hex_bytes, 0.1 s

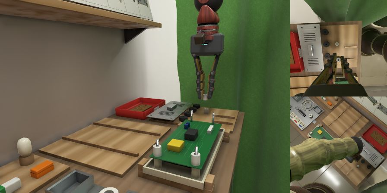R 190 141 650, 0 100 0, 88 0 -47, 12. Camera 1056, -1 22 97, 100 3 0

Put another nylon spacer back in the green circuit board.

7068587B5800800800F0C
